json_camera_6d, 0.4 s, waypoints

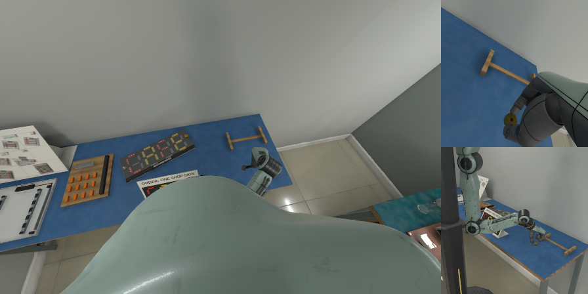R 191 89 847, 1 51 86, 8 -86 51, 11, tips 19 35 149, 21 76 150, 8 54 76, -13 52 68. Base. Camera 863, 0 -51 -86
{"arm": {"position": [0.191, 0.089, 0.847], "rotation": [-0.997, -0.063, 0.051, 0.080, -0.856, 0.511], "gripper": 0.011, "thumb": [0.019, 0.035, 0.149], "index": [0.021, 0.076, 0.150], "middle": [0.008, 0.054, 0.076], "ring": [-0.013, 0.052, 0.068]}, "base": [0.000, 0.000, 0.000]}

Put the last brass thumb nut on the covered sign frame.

{"arm": {"position": [0.045, 0.019, 0.879], "rotation": [-0.982, 0.164, -0.094, -0.189, -0.847, 0.497], "gripper": 0.000, "thumb": [0.021, 0.043, 0.147], "index": [0.022, 0.068, 0.148], "middle": [0.008, 0.054, 0.076], "ring": [-0.013, 0.052, 0.068]}, "base": [0.000, 0.000, 0.000]}
